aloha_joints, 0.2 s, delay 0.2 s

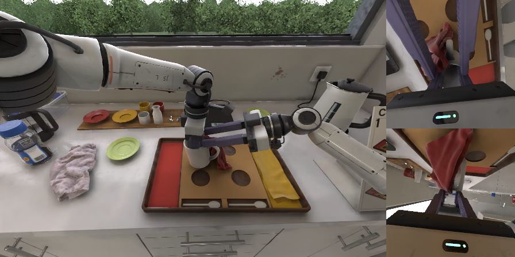R joints 46 50 -44 102 115 -52 128, 505 -67 146, 20 92 -35, -98 22 0, 46. L joints 112 -6 -125 65 -51 70 134, 511 -36 66, 0 -1 -100, -98 21 0, 36. Torso joints 335. Base. Head -3 39. Camera 156 -5 466, 78 -4 -63, -5 -100 0
[1.963, -0.099, -2.183, 1.126, -0.892, 1.215, 2.331, 0.28, 0.798, 0.869, -0.765, 1.782, 1.999, -0.904, 2.236, 0.36, 0.335, 0.000, 0.000, 0.000, -0.053, 0.680]

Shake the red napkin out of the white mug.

[1.965, -0.097, -2.181, 1.128, -0.891, 1.215, 2.331, 0.55, 0.798, 0.868, -0.765, 1.781, 1.999, -0.905, 2.236, 0.05, 0.336, 0.000, 0.000, 0.000, -0.054, 0.680]
